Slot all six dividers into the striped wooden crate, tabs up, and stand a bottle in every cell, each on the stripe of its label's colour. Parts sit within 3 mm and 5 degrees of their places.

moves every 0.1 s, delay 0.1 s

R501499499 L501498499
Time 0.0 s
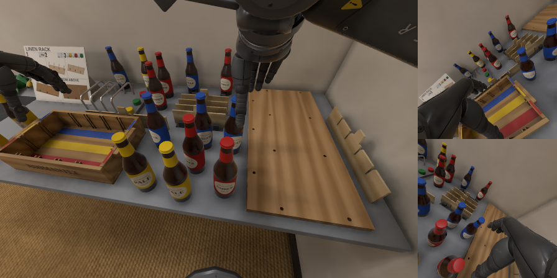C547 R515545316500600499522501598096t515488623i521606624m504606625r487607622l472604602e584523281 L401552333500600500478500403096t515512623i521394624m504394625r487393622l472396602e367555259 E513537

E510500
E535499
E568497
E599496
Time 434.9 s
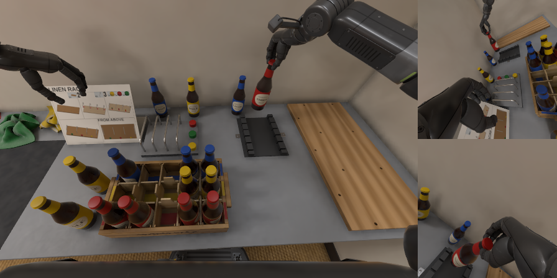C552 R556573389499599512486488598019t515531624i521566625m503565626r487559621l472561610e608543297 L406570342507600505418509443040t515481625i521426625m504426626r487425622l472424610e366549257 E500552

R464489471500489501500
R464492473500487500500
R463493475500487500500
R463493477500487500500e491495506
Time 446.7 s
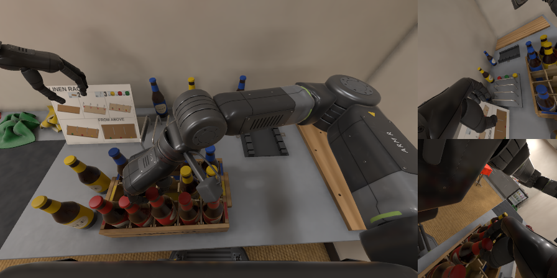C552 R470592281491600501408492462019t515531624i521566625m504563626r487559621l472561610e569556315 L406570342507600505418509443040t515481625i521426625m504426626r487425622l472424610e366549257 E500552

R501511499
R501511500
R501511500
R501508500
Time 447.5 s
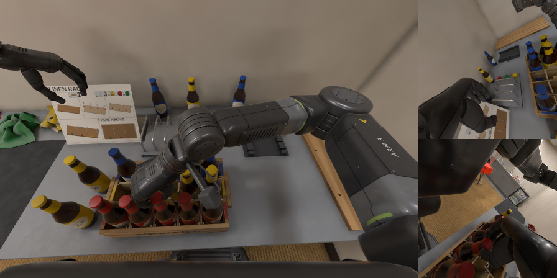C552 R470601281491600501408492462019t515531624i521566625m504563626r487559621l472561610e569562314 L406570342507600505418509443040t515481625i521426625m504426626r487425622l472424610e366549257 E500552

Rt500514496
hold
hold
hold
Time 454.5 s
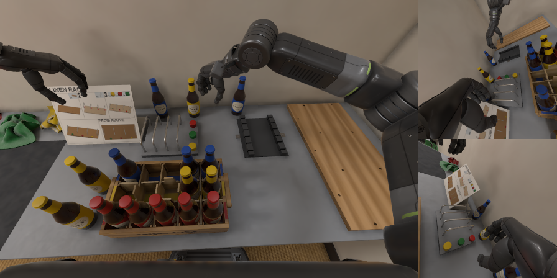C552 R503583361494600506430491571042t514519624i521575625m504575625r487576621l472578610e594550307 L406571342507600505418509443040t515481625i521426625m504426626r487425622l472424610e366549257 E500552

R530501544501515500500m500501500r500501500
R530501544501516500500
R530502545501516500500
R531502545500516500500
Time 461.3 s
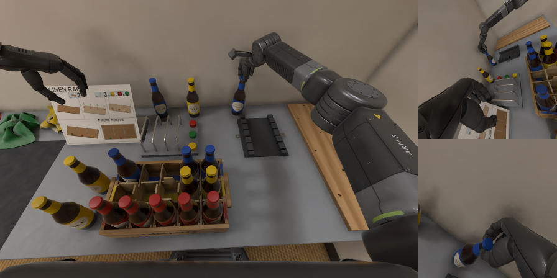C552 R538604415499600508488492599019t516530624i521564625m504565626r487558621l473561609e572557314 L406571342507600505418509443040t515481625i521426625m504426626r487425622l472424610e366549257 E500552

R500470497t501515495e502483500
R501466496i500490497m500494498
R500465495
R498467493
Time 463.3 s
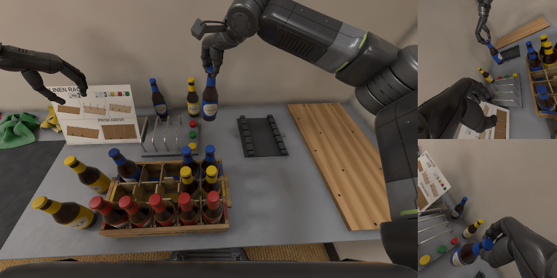C552 R501570370496600508451492587019t516531624i522564625m503564626r487558621l473561609e584541310 L406571342507600505418509443040t515481625i521426625m504426626r487425622l472424610e366549257 E500552

R468497465499489500500
R468497465499490500500
R468497465500490500500e483495504
R468496466500490500500
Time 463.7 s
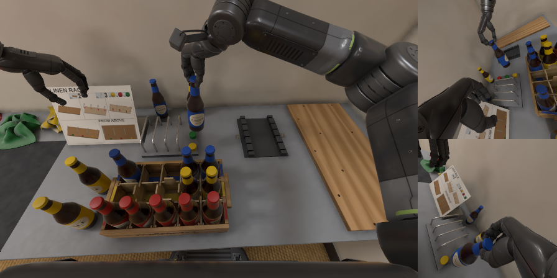C552 R489570359496600506440492580018t516531624i522564625m503564626r487558621l473561609e579540312 L406571342507600505418509443040t515481625i521426625m504426626r487425622l472424610e366549257 E500552

R468497466500489500500
R467496466500489500500
R470497464499489500500
R474497461499489500500
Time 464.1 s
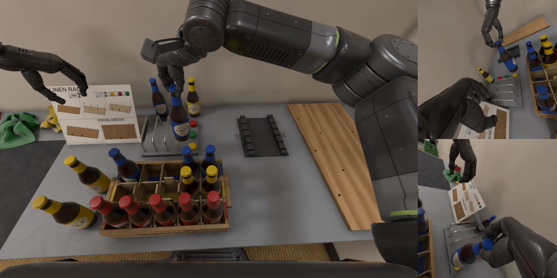C552 R474569344495600506428493569018t516531624i522564625m503564626r487558621l473561609e572538314 L406571342507600505418509443040t515481625i521426625m504426626r487425622l472424610e366549257 E500552

R482497457501489499500e487494501
R490498454502489499500
R498499452503490498500
R503501455502491498500
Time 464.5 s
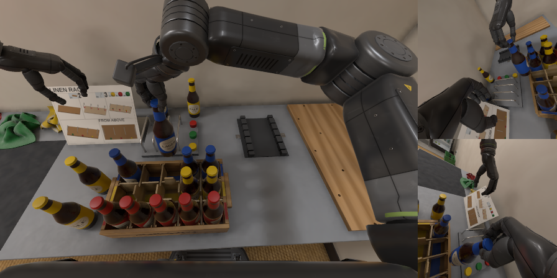C552 R466569328496600506418493557018t516531624i522564625m503564626r487558621l473561609e567537314 L406571342507600505418509443040t515481625i521426625m504426626r487425622l472424610e366549257 E500552

R504503469502493498500
R502506484
R501507495e499500500
R501505498
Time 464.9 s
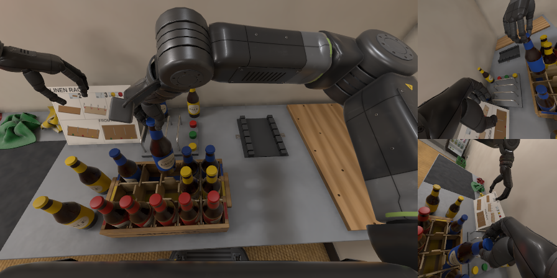C552 R467571316498600508413494550018t516531624i522564625m503564626r487558621l473561609e567537315 L406571342507600505418509443040t515481625i521426625m504426626r487425622l472424610e366549257 E500552

R502501499
hold
hold
R501498499m501494497
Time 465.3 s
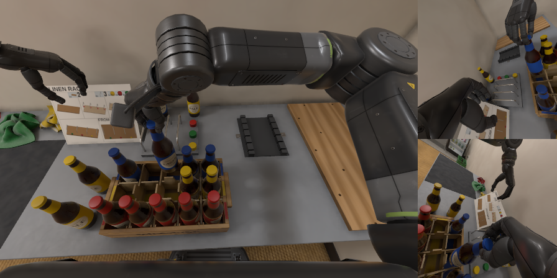C552 R467573315498600508413494549018t516531624i522564625m503564626r487558621l473561609e567536314 L406570342507600505418509443040t515481625i521426625m504426626r487425622l472424610e366549257 E500552

hold
hold
hold
hold
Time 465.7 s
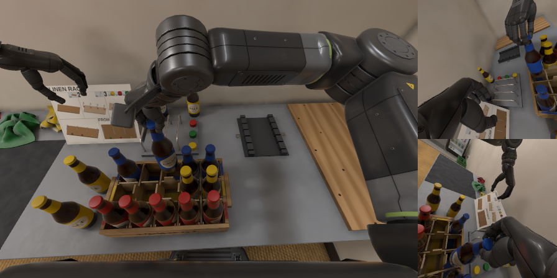C552 R467573315498600508413494549018t516531624i522564625m504564625r487558621l473561609e567537314 L406570342507600505418509443040t515481625i521426625m504426626r487425622l472424610e366549257 E500552

hold
hold
hold
R501499498
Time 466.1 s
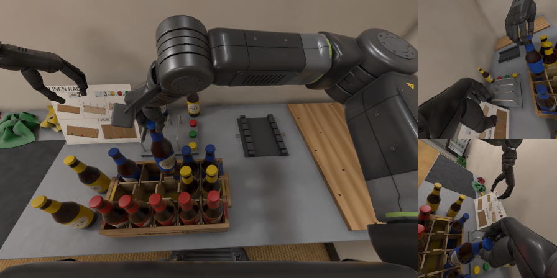C552 R467573315498600508413494549018t516531624i522564625m504564625r487558621l473561609e567537314 L406570342507600505418509443040t515481625i521426625m504426626r487425622l472424610e366549257 E500552

R501502498501500500500
R501504498
R501503498502500500500
hold
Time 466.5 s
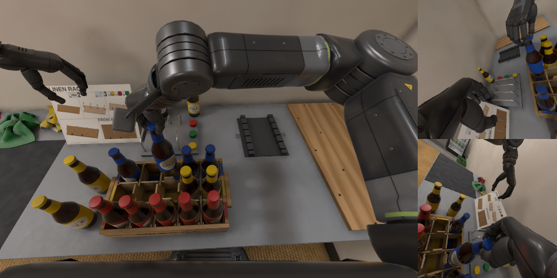C552 R467574315498600509413494549018t516531624i522564625m504564625r487558621l473561609e567537314 L406570342507600505418509443040t515481625i521426625m504426626r487425622l472424610e366549257 E500552

hold
R501498499
hold
hold
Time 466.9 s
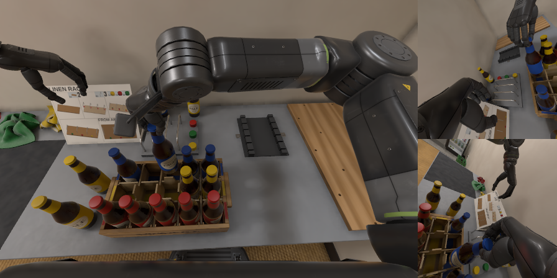C552 R467575315498599510413493549018t516531624i522564625m504564625r487558621l473561609e567537314 L406570342507600505418509443040t515481625i521426625m504426626r487425622l472424610e366549257 E500552

hold
hold
hold
hold
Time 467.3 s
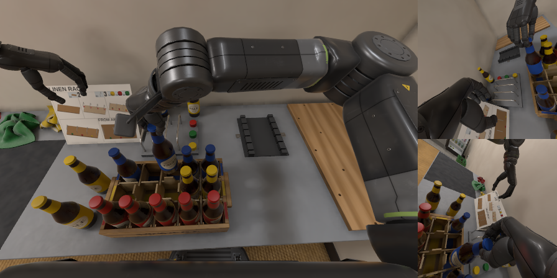C552 R467575315498599510413493549018t516531624i522564625m504564625r487558621l473561609e567538314 L406570342507600505418509443040t515481625i521426625m504426626r487425622l472424610e366549257 E500552

hold
R501498498
R501499498
R501501498
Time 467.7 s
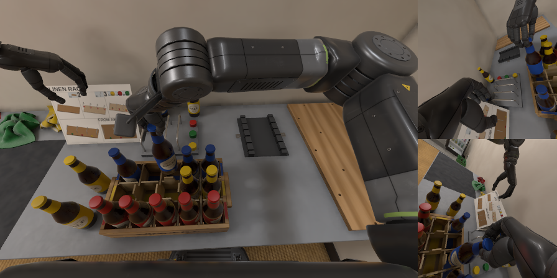C552 R467575315498599510413493549018t516531624i522564625m504564625r487558621l473561609e567538315 L406570342507600505418509443040t515481625i521426625m504426626r487425622l472424610e366549257 E500552

R501502499t502515495i498491497
R501503499
R501503498
R501503498
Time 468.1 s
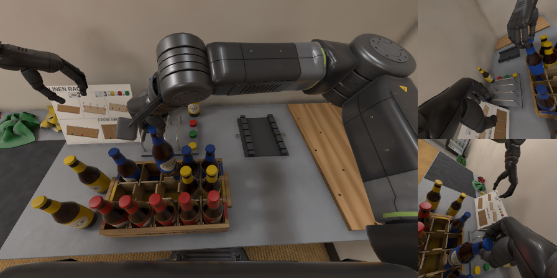C552 R466577315498599510413493549018t516531624i521564625m504564625r487558621l473561609e567539315 L406570342507600505418509443040t515481625i521426625m504426626r487425622l472424610e366549257 E500552

R501503498
R501504498
R501505498
R501506499
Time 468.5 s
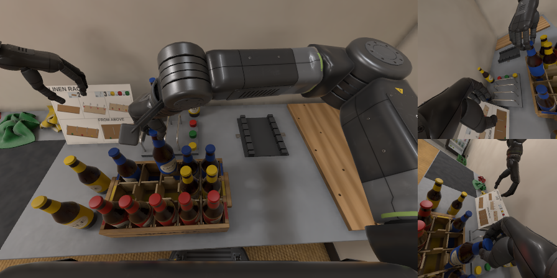C552 R466579315498599510413493549018t516531624i521564625m504564625r487558621l473561609e567540315 L406570342507600505418509443040t515481625i521426625m504426626r487425622l472424610e366549257 E500552

R501506499
R502505499
R502503499
hold
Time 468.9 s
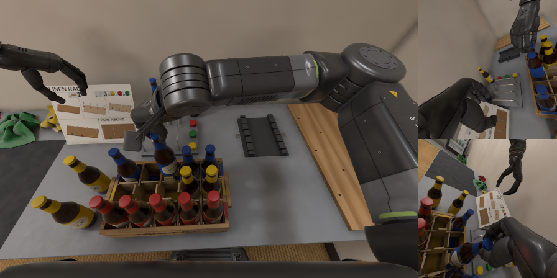C552 R466583315498599510413493549018t516531624i521564625m504564625r487558621l473561609e567542315 L406570342507600505418509443040t515481625i521426625m504426626r487425622l472424610e366549257 E500552

Rt500514495
hold
hold
hold
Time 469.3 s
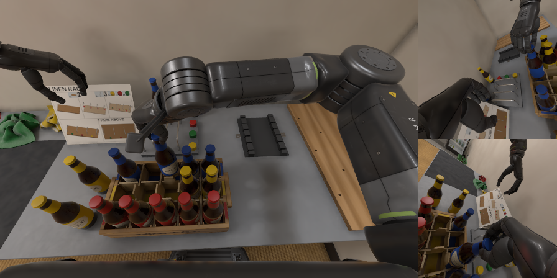C552 R467584315498599510413493549019t516530624i521564625m504564625r487558621l473561609e567543315 L406570342507600505418509443040t515481625i521426625m504426626r487425622l472424610e366549257 E500552

hold
hold
hold
hold
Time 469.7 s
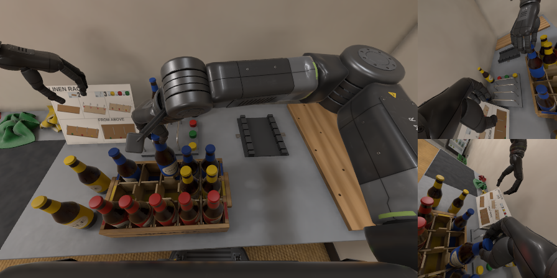C552 R467584315498599510413493549019t516530624i521564625m504564625r487558621l473561609e567543315 L406570342507600505418509443040t515481625i521426625m504426626r487425622l472424610e366549257 E500552

R501498498
R501499499
R501501499
R501502499
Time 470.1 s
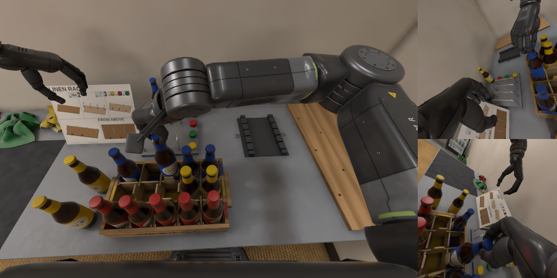C552 R466584315498599510413493549019t516530624i521564625m504564625r487558621l473561609e567543315 L406570342507600505418509443040t515481625i521426625m504426626r487425622l472424610e366549257 E500552

R501503499
R501502499
R501502499
R501502499
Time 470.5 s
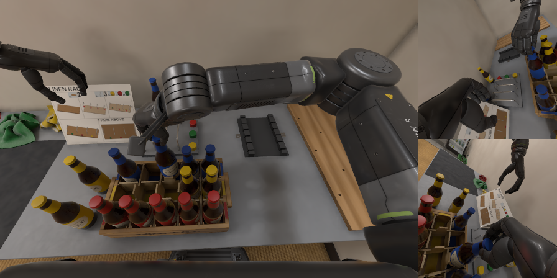C552 R466586315498599510413493549019t516530624i521564625m504564625r487558621l473561609e567544315 L406570342507600505418509443040t515481625i521426625m504426626r487425622l472424610e366549257 E500552

R501502499
hold
hold
hold
